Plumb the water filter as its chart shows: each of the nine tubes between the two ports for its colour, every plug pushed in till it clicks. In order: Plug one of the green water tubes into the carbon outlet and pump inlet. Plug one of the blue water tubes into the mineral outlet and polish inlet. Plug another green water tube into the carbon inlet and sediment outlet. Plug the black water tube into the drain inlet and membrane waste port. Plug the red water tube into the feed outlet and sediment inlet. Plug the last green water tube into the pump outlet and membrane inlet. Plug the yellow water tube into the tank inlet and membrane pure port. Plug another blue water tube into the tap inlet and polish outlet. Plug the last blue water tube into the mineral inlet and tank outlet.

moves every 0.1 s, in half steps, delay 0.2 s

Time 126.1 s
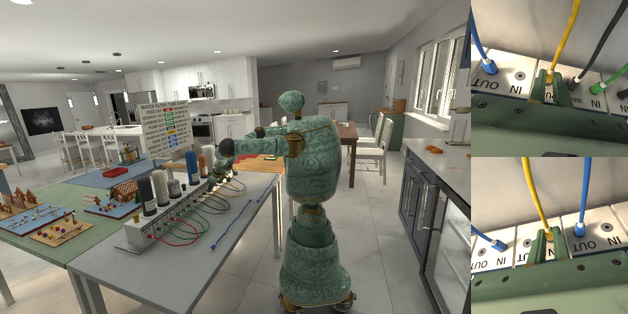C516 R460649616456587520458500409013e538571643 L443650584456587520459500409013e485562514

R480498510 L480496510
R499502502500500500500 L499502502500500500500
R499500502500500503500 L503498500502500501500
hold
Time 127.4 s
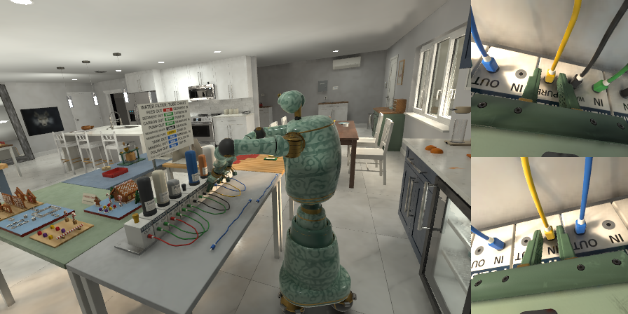C516 R459649617455587521458500409024e538571643 L443649584455587521458500409028e485562514

R531466506500512500500 L521468488500488500500
R548456516500516500500 L534460485500484500500
R565456526500522500500 L544458478500478500500
R578462536500528500500 L549462474500474500500
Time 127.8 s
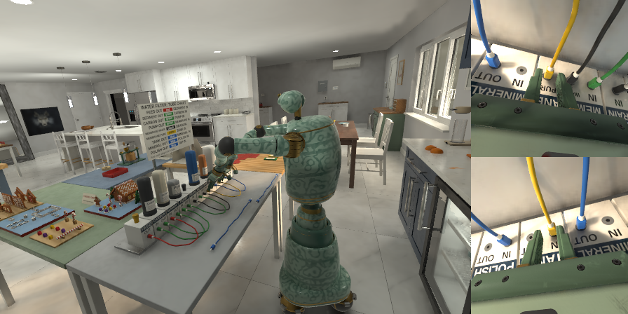C516 R462645617456587523454500411024e538566645 L445646583454587518464500407024e486559512

R585470543500530500500 L553472472500470500500
R588478549501532498500 L555480473500466500500
R590490547501536498500 L557488477498464499500
R591498545501538498500 L558494479498464499500
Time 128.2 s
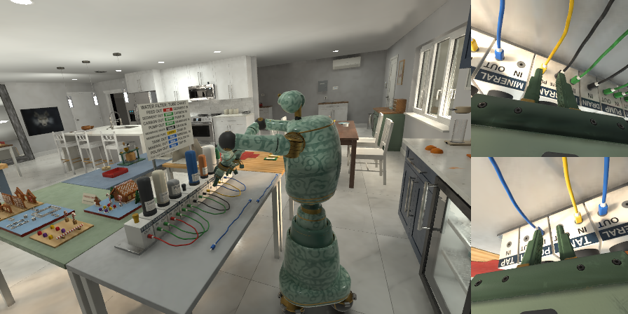C516 R478637624460586530438499421024e542554655 L455638577451586510481501402024e487553510

R591502545501538498500 L561500478500464500500
R590502543500538500500 L563502479500462500500
R590504540500538500500 L563504482498462499500
R588506539501538498500 L561508485498464499500
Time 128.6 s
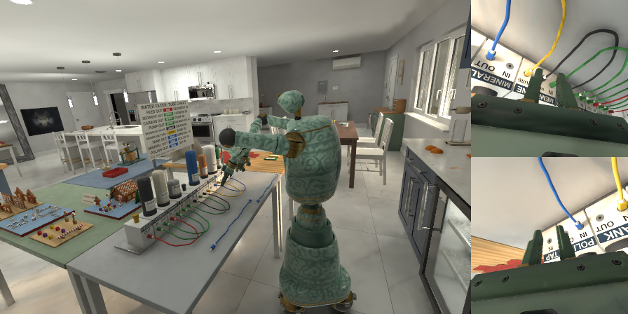C516 R496636634469586540420499441024e548548663 L468636572450587497508501400024e487550514

R587510537501536498500 L562510487500464500500
R585512536501536498500e522512537 L564512485500464500500
R585512533501538498500e522516537 L565512486498464499500
R584512531500538500500e523510532 L567512490498464499500
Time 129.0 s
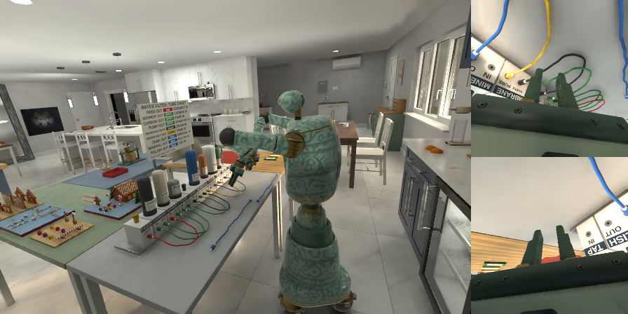C516 R515637643481586547407499464024e552547670 L482638569453587484535501406024e487551521

R584512528500538500500e523508530 L570514493500462500500
R584514525501538498500e523516532 L571516495500464500500
R582516524501536498500 L568516496500464500500
R582516521500536500500 L568516499500464500500
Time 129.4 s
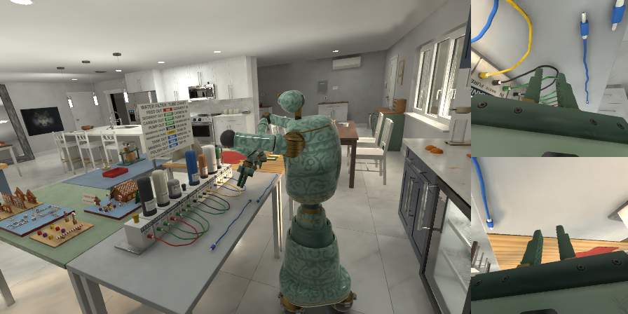C516 R533640650494586550400498491024e558549678 L496640566459587471560501420024e487555530

R580516520500536500500 L570518500500464500500
R577514517501536498500 L568516503500464500500
R566514515501534498500 L562514504500468500500
R556510512500528500500 L553512502500474500500
